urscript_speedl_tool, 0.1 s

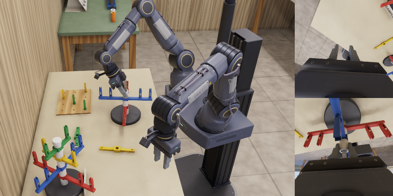R -80 924 1314, 47 88 -4, 8 0 100, 26. L 74 800 743, 0 100 0, -65 0 76, 34. Base. Camera 1071, 2 59 81, 100 -3 0

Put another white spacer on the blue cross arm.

speedl(in_tool([0.003, 0.003, -0.011, 0.00, 0.00, 0.00]), a=5) # right
rq_move(143) # right
speedl(in_tool([0.000, 0.000, 0.000, 0.00, 0.00, 0.00]), a=5) # left
rq_move(176) # left
set_base([0.000, 0.000, 0.00])
